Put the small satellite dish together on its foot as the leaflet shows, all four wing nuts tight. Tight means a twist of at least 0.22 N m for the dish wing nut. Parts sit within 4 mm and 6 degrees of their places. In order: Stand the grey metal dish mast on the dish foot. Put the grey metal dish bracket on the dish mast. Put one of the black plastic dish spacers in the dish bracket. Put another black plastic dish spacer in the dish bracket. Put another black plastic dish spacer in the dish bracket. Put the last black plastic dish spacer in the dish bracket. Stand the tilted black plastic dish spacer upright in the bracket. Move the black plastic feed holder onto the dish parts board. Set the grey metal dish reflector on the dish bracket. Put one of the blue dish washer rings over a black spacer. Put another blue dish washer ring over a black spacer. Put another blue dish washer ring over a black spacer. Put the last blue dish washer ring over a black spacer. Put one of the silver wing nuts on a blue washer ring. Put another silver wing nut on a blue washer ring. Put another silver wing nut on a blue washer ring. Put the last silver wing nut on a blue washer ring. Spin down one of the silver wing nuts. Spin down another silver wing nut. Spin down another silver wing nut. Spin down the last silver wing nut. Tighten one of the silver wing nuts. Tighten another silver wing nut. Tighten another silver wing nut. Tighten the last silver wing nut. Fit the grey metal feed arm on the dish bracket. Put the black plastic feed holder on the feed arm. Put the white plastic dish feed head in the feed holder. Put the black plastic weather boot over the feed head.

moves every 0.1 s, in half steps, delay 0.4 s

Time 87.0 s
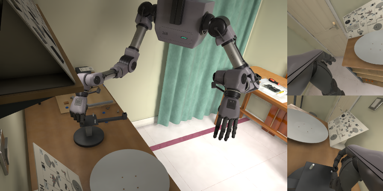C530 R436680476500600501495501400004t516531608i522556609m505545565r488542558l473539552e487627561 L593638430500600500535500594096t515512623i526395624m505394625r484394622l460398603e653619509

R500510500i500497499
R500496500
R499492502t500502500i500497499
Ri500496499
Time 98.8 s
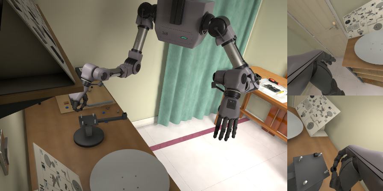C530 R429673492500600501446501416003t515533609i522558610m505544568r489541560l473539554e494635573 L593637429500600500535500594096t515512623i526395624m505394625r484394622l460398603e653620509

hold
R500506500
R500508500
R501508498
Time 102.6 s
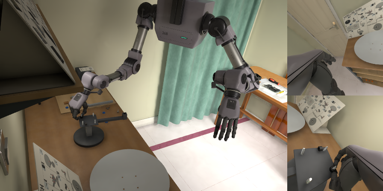C530 R428684491500600500446500416012t516527609i522564610m505544569r489541562l473538556e493635573 L593637429500600500535500594096t515512623i526395624m505394625r484394622l460398603e653619509

R474458559500522500500t500505500
R460478594500532500500t500502499i500499499
R453498608500534500500t500501500i500501500
R450508610500534500500i500499500
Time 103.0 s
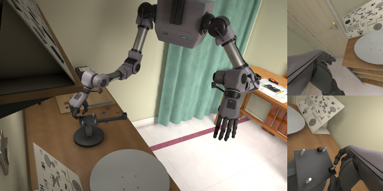C530 R428679492500600500446500416018t516522609i523566610m505544573r489540566l473538559e493635575 L593638430500600500535500594096t515512623i526395624m505394625r484394622l460398603e653619509

R452512610501532498500t500503499i500498499m500500499r500500499l500500499
R457514610503530499500t500501500i500501500m500500501r500500501l500500501
R458518612502530501500
R459520610502530501500m500500501r500500501l500500501
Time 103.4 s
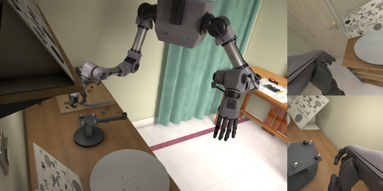C530 R421675509500600500430499428015t516525608i523565609m505543574r489540566l473538559e491638587 L593638430500600500535500594096t515512623i526395624m505394625r484394622l460398603e653619509

R459522610500532500500
R459520610500530500500
R460520613502530501500
R459520610502530501500
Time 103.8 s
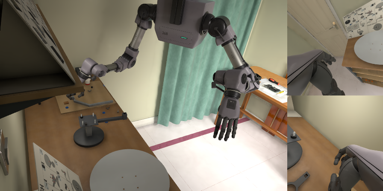C530 R412678533500600500415500447014t516526608i523566609m505543574r489540566l473538560e485638608 L593637430500600500535500594096t515512623i526395624m505394625r484394622l460398603e653619509

R459520610502530501500
R460518607500530500500
R457520608500530500500
R457520608502530501500
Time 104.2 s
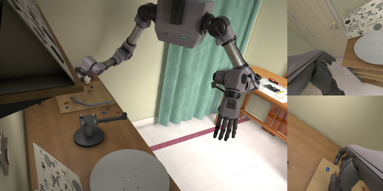C530 R403682557500600500406500467014t516526609i523567609m505543575r489540567l473538560e478631629 L593638430500600500535500594096t515512623i526395624m505394625r484394622l460398603e653619509

R455522609502532501500
R455524609502532501500
R457526608500532500500
R463532604499530502500
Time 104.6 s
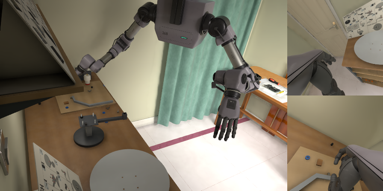C530 R393687584500600501400501492014t516526608i523567609m505543575r489540567l473538560e470618647 L593638430500600500535500594096t515512623i526395624m505394625r484394622l460398603e653619509

R468544591499530502500
R475554567499524502500
R486552531500512500500
R496544509502504501500
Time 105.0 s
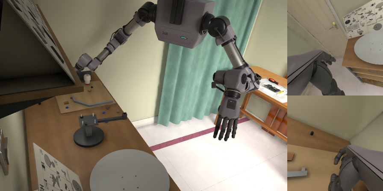C530 R385692605501600501401501513014t516526609i523567609m505543575r489540567l473538560e466612652 L593638430500600500535500594096t515512623i526395624m505394625r484394622l460398603e653619509

R501522496
hold
R500500500
hold
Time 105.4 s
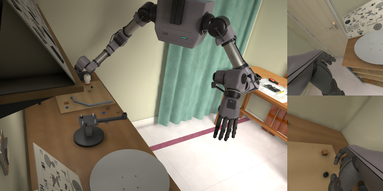C530 R379702620501600500405501530014t516526608i523567609m505543575r489540567l473538560e467616648 L593638430500600500535500594096t515512623i526395624m505394625r484394622l460398603e653619509

R503506499
R503520497
R503532497
R503534497
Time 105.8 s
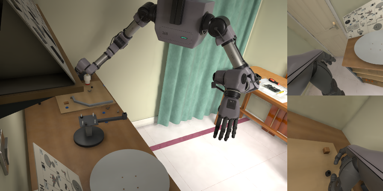C530 R379705620500600500405500530014t516526608i523567609m505543575r489540567l473538560e468618645 L593638430500600500535500594096t515512623i526395624m505394625r484394622l460398603e653619509

R501526498
R500514500
hold
hold
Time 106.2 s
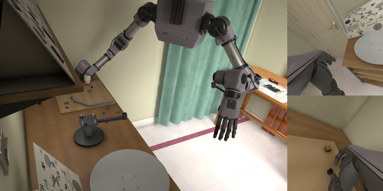C530 R380709619500600500405500530014t516526608i523567609m505543575r489540567l473538560e469621642 L593638430500600500535500594096t515512623i526395624m505394625r484394622l460398603e653619509

Rt500503500i500498500
Rt500506500i500495500
hold
R500502500t500503500i500495500
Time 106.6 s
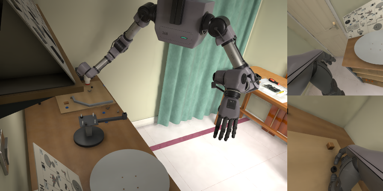C530 R380712619500600500405500530014t516526608i523567609m505543575r489540567l473538560e470623638 L593638430500600500535500594096t515512623i526395624m505394625r484394622l460398603e653619509

Ri500496500
Ri500496500
Rt500502500i500496500
Rt500500501i500498500
Rt500501499i500499499m500500499r500500499l500500499
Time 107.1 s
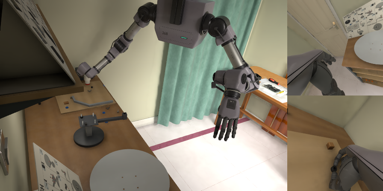C530 R380713619500600500405500530006t516531608i522562609m505543575r489540567l473538560e470623638 L593638430500600500535500594096t515512623i526395624m505394625r484394622l460398603e653619509

Rt500502499i500498499m500500497r500500497l500500497
hold
R501490496500498500500t500503499i500497499m500500497r500500497l500500497
R506468489500492500500m500500497r500500497l500500498
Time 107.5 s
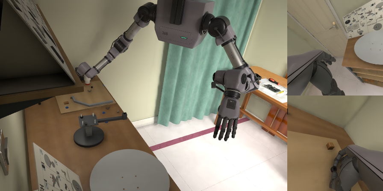C530 R380712619500600500405500530004t516532608i522558609m505543575r489540567l473538560e470623638 L593638430500600500535500594096t515512623i526395624m505394625r484394622l460398603e653619509

R513450471500482500500t501504499i500497499m500500497r500500497l500500498
R529448440501464498500m500500497r500500497l500500498
R542452411501450496500m500500497l500501498
R549458397501446496500i500496498m500500497r500501498
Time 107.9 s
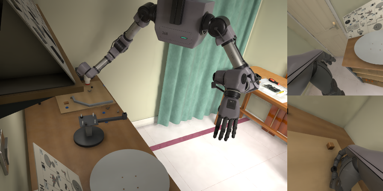C530 R380712619500600500404500529004t515532608i522558609m505544571r489540564l473538557e470623639 L593638429500600500535500594096t515512623i526395624m505394625r484394622l460398603e653619509

R548464394499448497500
R552468391499450497500
R554470390499450497500
R554470390498450499500
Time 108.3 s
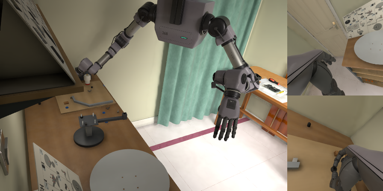C530 R386701607500600502400500505003t515533608i522558609m505544568r489540560l473538554e471617649 L593638430500600500535500594096t515512623i526395624m505394625r484394622l460398603e653619509

R553470392498452499500
R555468393498454499500
R555468394498454499500
R554470396498452499500
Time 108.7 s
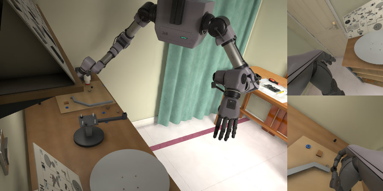C530 R397694584501600502405502468003t515533608i522558609m505544566r488541559l473539554e473619648 L593638430500600500535500594096t515512623i526395624m505394625r484394622l460398603e653620509

R552472396499452497500
R554474396499454497500
R555470393498454499500
R555468393498452499500
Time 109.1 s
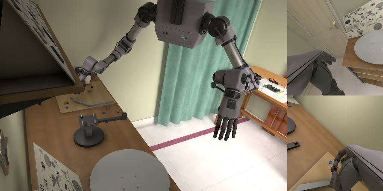C530 R408687560500600502422501437003t515533608i522558609m505544566r488541559l473539554e477627639 L593638430501600500535500594096t515512623i526395624m505394625r484394622l460398603e653620509

R552468396498452499500
R553470394500450500500
R552474396500450500500
R551474397499450497500
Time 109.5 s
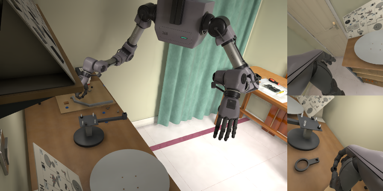C530 R421680535500600501452500412003t515533608i522558609m505544566r488541559l473539554e482636617 L593638430501600500535500594096t515512623i526395624m505394625r484394622l460398603e653620509

R551474399499450497500
R551478397500448500500
R554484396500446500500
R556494397498444499500
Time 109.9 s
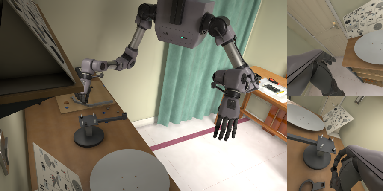C530 R431675514499600500484500401003t515533608i522558609m505544566r488541559l473539554e485638599 L593638430501600500535500594096t515512623i526395624m505394625r484394622l460398603e653620509

R547508415498452499500
R528524453500470500500
R513530483500486500500
R503520497
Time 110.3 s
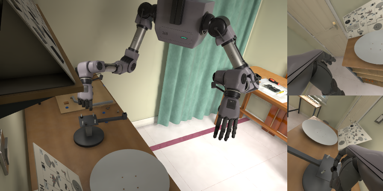C530 R442670492500600500522500403003t515533608i522558609m505544566r488541559l473539554e486633575 L593638430501600500535500594096t515512623i526395624m505394625r484394622l460398603e653620509

hold
hold
hold
R501502503
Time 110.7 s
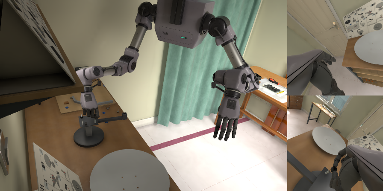C530 R449674480500600500546500411003t515533608i522558609m505544566r488541559l473539554e486627561 L593638430500600500535500594096t515512623i526395624m505394625r484394622l460398603e653620509

R501506503
R501508503
R501510503
R501508503
R499506502
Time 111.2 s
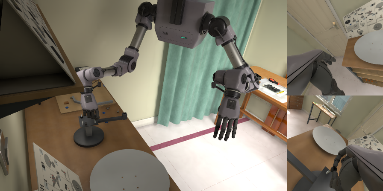C530 R449675480500600500546500411003t515533608i522558609m505544566r488541559l473539554e486627562 L593638430500600500535500594096t515512623i526395624m505394625r484394622l460398603e653619509

R498506499
R500506496
R500508496
R499510497
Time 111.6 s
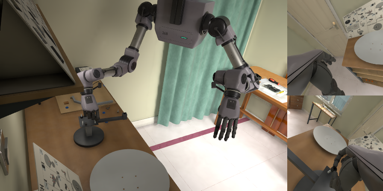C530 R450677480500600500546500411003t515533608i522558609m505544566r488541559l473539554e487628562 L593638430500600500535500594096t515512623i526395624m505394625r484394622l460398603e653619509

R498510499
R499510502
R500510500
R500510500
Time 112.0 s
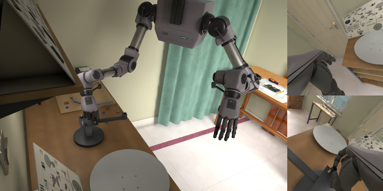C530 R450678480500600500546500411003t515533608i522558609m505544566r488541559l473539554e486627562 L593638430500600500535500594096t515512623i526395624m505394625r484394622l460398603e653619509

R499512502
R501512503m500501500r500501499l500501499
R502510501t500501500i500498500r500501500
R502510501m500500501r500500501l500500501
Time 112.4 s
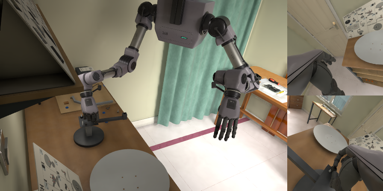C530 R449680480500600500546499411003t516533607i522557609m505544566r488541559l473539554e486627561 L593637430500600500535500594096t515512623i526395624m505394625r484394622l460398603e653619509

R502508501m500500502
Rt501501500
hold
hold
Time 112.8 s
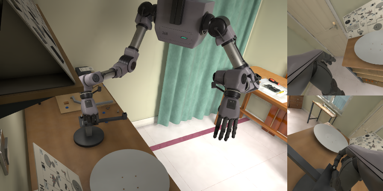C530 R449683480500600500546500411002t515534607i522557609m505544566r488542558l472539553e486627561 L593638429500600500535500594096t515512623i526395624m505394625r484394622l460398603e653619509

Ri500499499
Rt500501500i500499500
Rt500499500i500501500
hold
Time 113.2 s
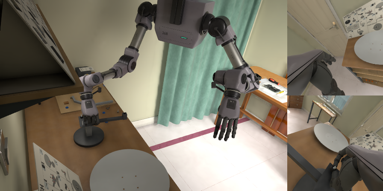C530 R449683480500600500546500411002t515534608i522557609m505544567r488541559l473539554e486627561 L593637429500600500535500594096t515512623i526395624m505394625r484394622l460398603e653619509

Rt500498500i500501500
Ri500502500
Rt500495500i500505500
Rt500494500i501508500m500499503r500499503l500499502
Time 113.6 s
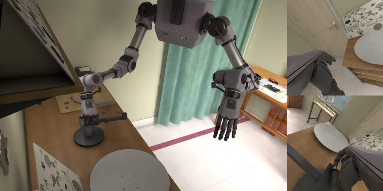C530 R450684480500600500546500411003t515533608i522557609m505544568r488541559l473539554e486627561 L593638429500600500535500594096t515512623i526395624m505394625r484394622l460398603e653619509

Rm500499505r500499505l500499503
Rt500498500r500499505l500499504
R499488502500502500500i500501500m500500503
R500460506500504500500m500500502r500500502l500500502
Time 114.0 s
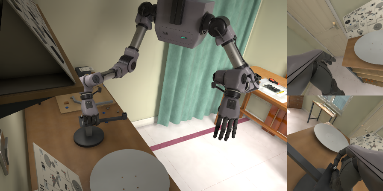C530 R450684480500600500546500411006t515531608i522560609m505544568r488541559l473539554e486627561 L593638430500600500535500594096t515512623i526395624m505394625r484394622l460398603e653619509

R495442524503516497500
R482444559507540494500
R473460595507562492500
R472478620505574493500
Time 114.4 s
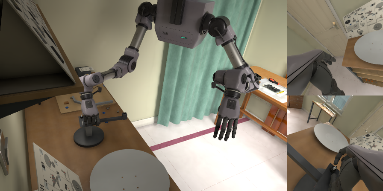C530 R450682480500600500545500411014t515526608i523566610m505543573r489540565l473538559e487628562 L593638430500600500535500594096t515512623i526395624m505394625r484394622l460398603e653619509

R476496621504574495500
R475508619504576500500
R471514611506576502500
R469516612506576502500
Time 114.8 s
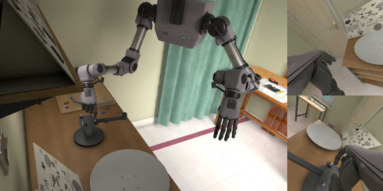C530 R447671492504600502520501402014t515526608i523566610m505543574r489540566l473538559e489634574 L593637429500600500535500594096t515512623i526395624m505394625r484394622l460398603e653619509

R469518610506576502500
R473518607505574504500
R477520607505574504500
R479522607504574501500
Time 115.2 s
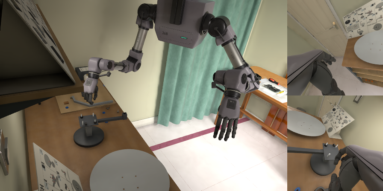C530 R441672517506600502465504407014t515526608i523566610m505543574r489540566l473538559e495641600 L593637429500600500535500594096t515512623i526395624m505394625r484394622l460398603e653619509

R476524609504576500500i500501500
R476524610504578500500
R477522607504576501500
R477520607504578501500
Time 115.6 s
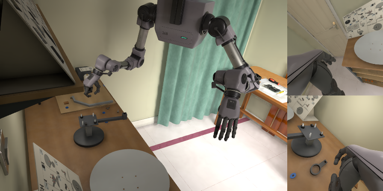C530 R436675540506600502421506440014t515526608i523566610m505543574r489540566l473538559e501640618 L593638430500600500535500594096t515512623i526395624m505394625r484394622l460398603e653619509

R473518605504576500500
R471518605504576500500
R475520602504576501500
R479524601506578502500
